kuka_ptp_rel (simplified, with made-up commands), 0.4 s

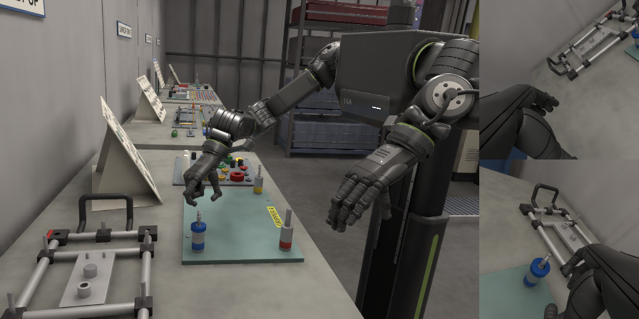R joints 46 17 -59 88 34 -64 38, 553 36 951, -6 17 -98, 92 40 1, 27, tips 13 12 91, 13 66 92, 6 37 61, -8 35 53, -18 33 49. L joints 116 102 -124 134 57 -58 41, 398 366 1060, 0 0 -100, -100 0 0, 81, tips 13 10 103, 18 -89 104, 3 -90 105, -11 -90 102, -24 -88 86. Torso joints 828. Base. Camera 753 758 1283, -35 -90 -28, -94 34 6

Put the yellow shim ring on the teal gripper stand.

R: PTP_REL {A1 -4.25, A2 16.17, A3 1.60, A4 16.26, A5 4.63, A6 -1.61, A7 -1.39}
R: GRIP(27.3)
R: SET_middle({middle_x 0.0, middle_y -0.1, middle_z 1.0})
R: SET_ring({ring_x 0.0, ring_y -1.1, ring_z 1.8})
R: SET_little({little_x -0.2, little_y 0.0, little_z 1.1})
L: PTP_REL {A1 0.05, A2 0.04, A3 0.11, A4 -0.11, A5 0.24, A6 -0.02, A7 -0.22}
SET_torso({t1 -0.8})
